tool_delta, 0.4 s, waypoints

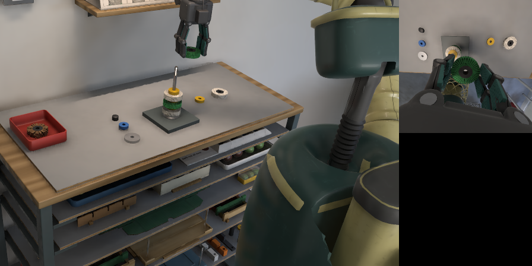R 40 514 1319, 0 100 0, 89 -1 46, 55. Camera 756, 7 52 85, 99 -12 0

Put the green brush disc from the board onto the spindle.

R492457507501500500494
